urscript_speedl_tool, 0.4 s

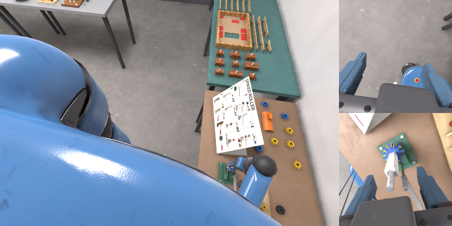R 341 773 89, 4 100 8, 89 0 -46, 70. L -365 690 333, 8 91 41, 98 0 -19, 94. Base. Camera 1746, 0 89 45, 100 0 0

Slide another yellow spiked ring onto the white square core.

speedl(in_tool([0.011, 0.146, -0.030, -0.02, -0.01, 0.16]), a=5) # right
rq_move(66) # right
speedl(in_tool([0.000, 0.000, 0.000, 0.00, 0.00, 0.00]), a=5) # left
rq_move(0) # left
set_base([0.000, 0.000, 0.000])
